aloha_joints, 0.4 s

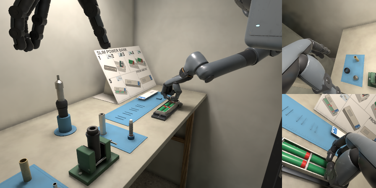R joints -53 27 -10 133 -22 -62 75, 262 -388 846, 0 0 -100, 63 -78 0, 0, tips 17 39 106, 25 54 108, 6 43 74, -13 40 65. L joints 78 57 -60 97 -118 78 -123, 603 72 1142, 0 0 -100, -100 0 0, 96, tips 17 13 122, 29 -106 123, 6 -107 125, -18 -107 121. Torso joints 740. Base. Camera 529 403 1159, -14 -93 -33, -99 15 1
[1.360, 0.992, -1.049, 1.692, -2.053, 1.361, -2.145, 1.00, 0.017, 0.013, 0.122, 0.029, -0.106, 0.123, 0.006, -0.107, 0.125, -0.018, -0.107, 0.121, -0.917, 0.474, -0.173, 2.315, -0.379, -1.075, 1.316, 0.00, 0.017, 0.039, 0.106, 0.025, 0.054, 0.108, 0.006, 0.043, 0.074, -0.013, 0.040, 0.065, 0.740, 0.000, 0.000, 0.000]

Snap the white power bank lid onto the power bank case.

[1.359, 0.993, -1.049, 1.693, -2.054, 1.360, -2.144, 1.00, 0.017, 0.013, 0.122, 0.029, -0.106, 0.123, 0.006, -0.107, 0.125, -0.018, -0.107, 0.121, -0.924, 0.515, -0.106, 2.376, -0.281, -1.103, 1.257, 0.32, 0.017, 0.014, 0.111, 0.027, 0.080, 0.112, 0.006, 0.044, 0.075, -0.013, 0.041, 0.066, 0.741, 0.000, 0.000, 0.000]
